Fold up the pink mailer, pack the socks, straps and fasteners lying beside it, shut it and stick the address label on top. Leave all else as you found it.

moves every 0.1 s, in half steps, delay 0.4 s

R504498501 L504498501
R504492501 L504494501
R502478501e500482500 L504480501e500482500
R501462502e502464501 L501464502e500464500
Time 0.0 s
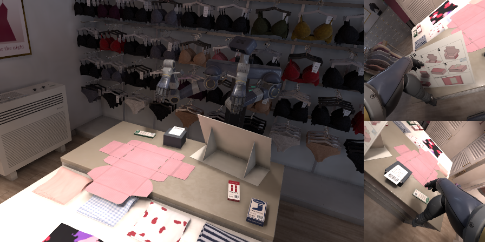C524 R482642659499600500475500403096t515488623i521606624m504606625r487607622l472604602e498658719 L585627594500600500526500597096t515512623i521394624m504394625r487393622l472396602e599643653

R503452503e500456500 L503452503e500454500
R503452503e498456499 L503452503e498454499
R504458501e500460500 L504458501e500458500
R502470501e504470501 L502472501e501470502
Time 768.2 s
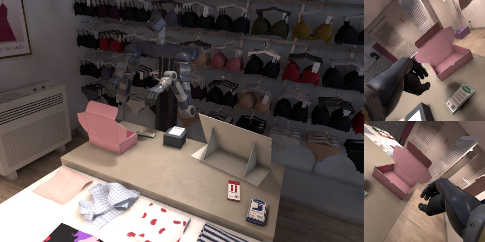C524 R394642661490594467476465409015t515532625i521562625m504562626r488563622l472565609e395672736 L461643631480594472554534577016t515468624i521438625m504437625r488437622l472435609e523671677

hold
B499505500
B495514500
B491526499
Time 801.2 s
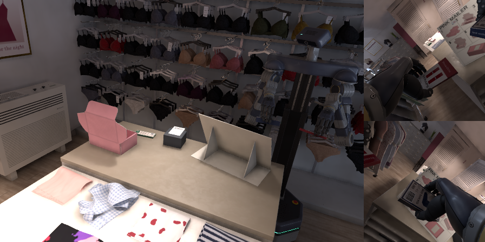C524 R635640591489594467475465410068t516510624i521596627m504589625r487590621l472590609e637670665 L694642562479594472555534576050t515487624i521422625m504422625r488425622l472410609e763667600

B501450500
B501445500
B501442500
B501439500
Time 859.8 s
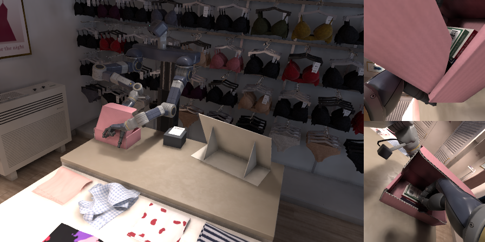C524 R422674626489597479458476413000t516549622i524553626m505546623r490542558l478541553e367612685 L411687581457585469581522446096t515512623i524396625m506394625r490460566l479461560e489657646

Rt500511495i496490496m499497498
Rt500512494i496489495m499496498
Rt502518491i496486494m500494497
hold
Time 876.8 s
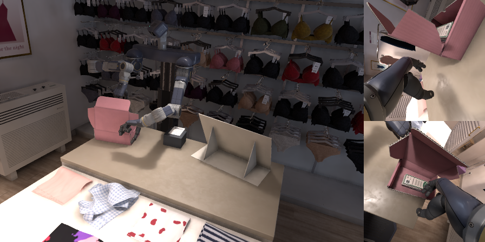C524 R415651647511597521457524413045t515517625i523578626m506576625r490540566l478539560e355605698 L437673572457585469582522446073t515494625i524405627m506409625r490460565l479461559e499656641

R398484534454518480500t500498500i500501500m500502500r499500500e538602698 L548468527514456515500t500504500m500499500
R403486523454518480500t500498500i500502500m500502500e570606668 L549466525514456515500t500495500i500494500m500504500r500500499l501500499
R415488497454518480500e580602610 L547468525516454517500t500499500i500498500m500501500r500501500l501500500
R426488469452518479500t500498500i500502500m500502500e573594549 L544470526516454517500t500499500i500501500r500500501
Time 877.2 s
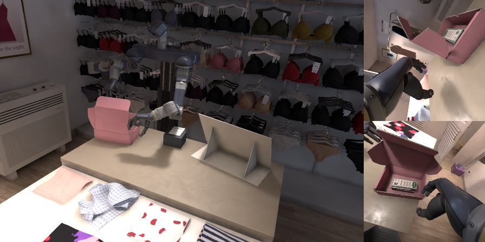C524 R396648657526596491451505413045t515517624i523577626m506576625r491540566l479539560e343617733 L449664575457584466589532467066t515492625i524408626m506413625r490459565l478461559e504661645

R438492450452518479500e562588510 L544470526516456515500t500495500i500506500m500502500r500500499l500500499
R444494443454518480500t500498500m500502500 L544470528514456515500t500501500i500502499m500501500r500499500l499500500
R456494451462516482500t500499500i500501500 L538472526513462512500t500501500i500502499l500500501
R467494463471512485500 L531476522511470512500i500503500r500500501l500500501
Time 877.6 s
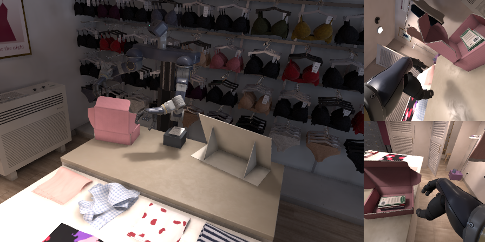C524 R376645657537581455439485422048t515515624i523579626m506578625r490540566l479539560e355639769 L460656580460583461589545503066t515491625i524407626m506414625r490460566l479461559e505670657

R484496478483506493500 L517486512506482506500i500504500
R496500493492502498500 L507496504
L501500502500500500500
hold
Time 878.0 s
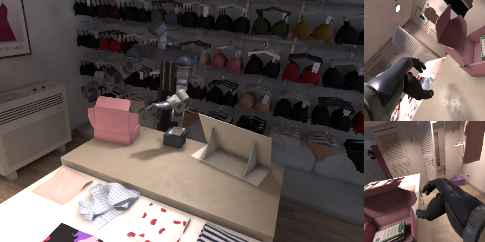C524 R365643645541557429427473437052t515514624i524580625m506580625r490540566l479539560e367656768 L468650586464583457578552534063t515491625i524411625m506415625r490459566l478461560e506675666

hold
L502498501
hold
R504496501
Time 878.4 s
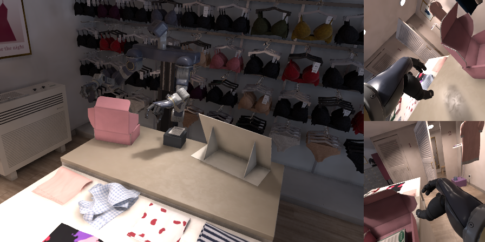C524 R364643643541552425426471440052t515514624i524580625m506580625r490540566l479539560e370659767 L469649587464583457575553539062t515491625i524415625m506414625r490460566l478461560e506676667

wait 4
L499500504502500501500
L498500506504498499500
L495500509508494500500
L493500510513492500500e507498498
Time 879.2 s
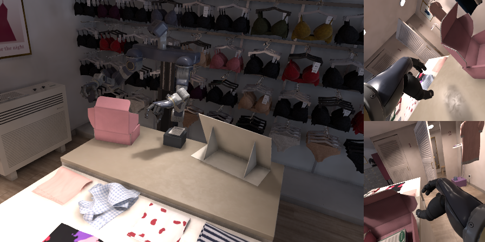C524 R364643643541552425426471440052t515514624i524580625m506580625r490540566l479539560e369659766 L469649587464583457575553539062t515491625i524415625m506414625r490460566l478461560e506676667

L490502514516490501500e512498495
L489502515518488501500e512498495
L486502519520484502500e512498495
L486500519522480503500e512498493
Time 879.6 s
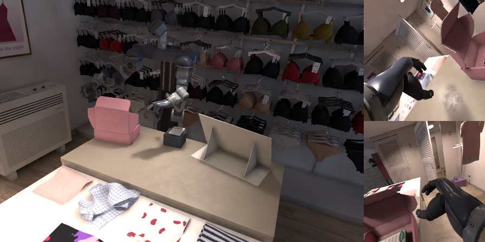C524 R364643643541552425426471440052t515514624i524580625m506580625r490540566l479539560e369659766 L468649588465585460574551544062t515491625i524415625m506414625r490460566l478461560e506676667

L485502521522478503500e513498491
L485500523522474503500e515496492
L485500523523470507500e517496493
L485498523522466509500e519496493
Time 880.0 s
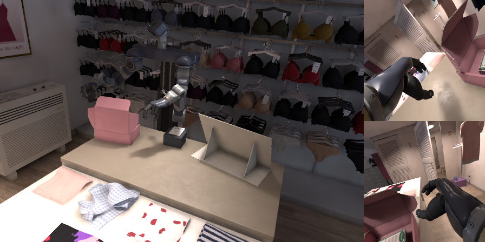C524 R364643643541552425426471440052t515514624i524580625m506580625r490540566l479539560e370659767 L465650591468590470568544559062t515491625i524415625m506414625r490460566l478461560e508676667

L487498523520464510500e519496491
L489496522517462513500e519496491
L489496522514462517500e519498493
L489494522511460520500e519496493
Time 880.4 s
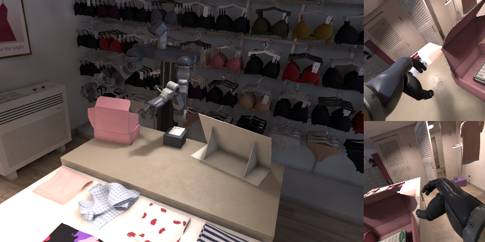C524 R364643643541552425426471440052t515514624i524580625m506580625r490540566l479539560e370659767 L461651596470593479552534578062t515491625i524415625m506414625r490460566l478461560e512675665

L491492522508460521500e521494492
L493490523505462525500e521494492
L494488521505464526500e519494493
L496488520502466528500e517494493
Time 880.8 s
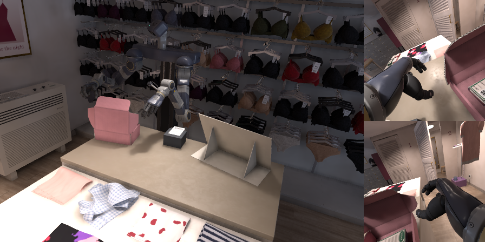C524 R364643643541552425426471440052t515514624i524580625m506580625r490540566l479539560e370659767 L458650601466592481524529593062t515491625i524415625m506414625r490460566l478461560e516674664

L498486520500470529500e519494493
L498488520500472529500e517494493
L501486519500476529500e514494494
L501486517498480527500e514494496
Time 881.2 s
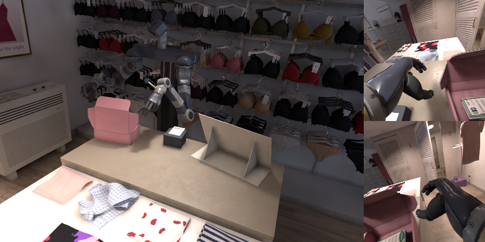C524 R364643643541552425426471440052t515514624i524580625m506580625r490540566l479539560e370659767 L456647605456585472491526596062t515491625i524415625m506414625r490460566l478461560e520673663

L501488517499482525500e512494495
L502490515499484523500e509496497
L502490513499488518500e509498497
L503492511498492514500e507498498
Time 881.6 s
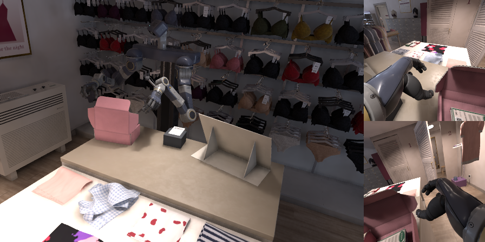C524 R364643643541552425426471440052t515514624i524580625m506580625r490540566l479539560e369659767 L455644608445574461467523591062t515491625i524415625m506414625r490460566l478461560e524672662

L504494507499494510500e504498499
L503496505500496506500
L501498502
hold
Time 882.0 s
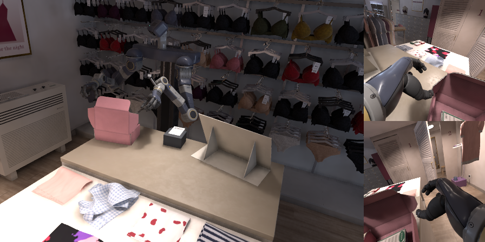C524 R364643643541552425426471440052t515514624i524580625m506580625r490540566l479539560e370659767 L455642611439564454454518587062t515491625i524415625m506414625r490460566l478461560e526672661

hold
hold
hold
L504500501
hold
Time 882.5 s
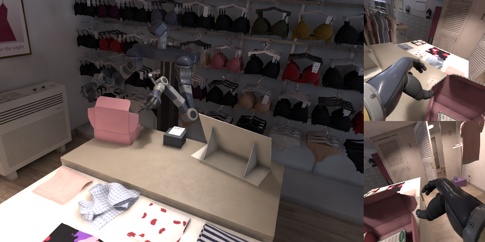C524 R364643643541552425426471440052t515514624i524580625m506580625r490540566l479539560e370659767 L455641612437562452451516586062t515491625i524415625m506414625r490460566l478461560e527672661

hold
L501500502
hold
R502500499502500501500 L502500501t500498500i500502500m500503500
R504500480506498500500 L495508494t500497500m500502500r500500499l501500499
R504502453513496498500 L485516487t500499500i500503500m500502500r499500500l501500500
R503504430520494498500e433458425 L481522482500502500500t500497500m500502500r499500500e502500501
R504508418521492498500t500502500i500497500m500497500e432448415 L482524478t500489499i500506500m500506499r500500498l500499498
